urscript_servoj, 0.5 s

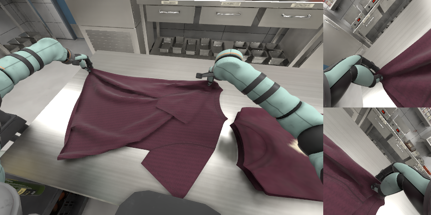R joints 72 32 -47 83 61 -95 83, 653 -85 40, 3 0 -100, 100 0 3, 0, tips 13 37 102, 17 48 105, 5 48 105. L joints 71 75 -66 54 114 -48 4, 655 523 41, 3 -1 -100, -100 0 -3, 0, tips 14 -41 102, 18 -51 106, 2 -42 103. Torso joints 181. Base. Head 12 42. Camera 181 19 469, 57 15 -81, 20 -98 -4
servoj([1.2481, 0.5632, -0.8120, 1.4436, 1.0672, -1.6540, 1.4440]) # right
rq_move(255) # right
set_thumb([0.013, 0.037, 0.102]) # right
set_index([0.017, 0.048, 0.105]) # right
set_middle([0.005, 0.048, 0.105]) # right
servoj([1.2312, 1.3024, -1.1462, 0.9416, 1.9821, -0.8428, 0.0753]) # left
rq_move(255) # left
set_thumb([0.014, -0.041, 0.102]) # left
set_index([0.018, -0.051, 0.106]) # left
set_middle([0.002, -0.042, 0.103]) # left
set_torso([0.181])
set_base([0.000, 0.000, 0.0000])
set_head([0.2092, 0.7347])

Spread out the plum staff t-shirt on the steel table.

servoj([1.2549, 0.5302, -0.8197, 1.3462, 1.0633, -1.5967, 1.3835]) # right
set_thumb([0.017, 0.063, 0.086]) # right
set_index([0.017, 0.027, 0.094]) # right
set_middle([0.004, 0.037, 0.099]) # right
servoj([1.2444, 1.2148, -1.1393, 0.8096, 1.9918, -0.8776, 0.0181]) # left
set_thumb([0.018, -0.066, 0.086]) # left
set_index([0.016, -0.026, 0.094]) # left
set_middle([0.004, -0.037, 0.100]) # left
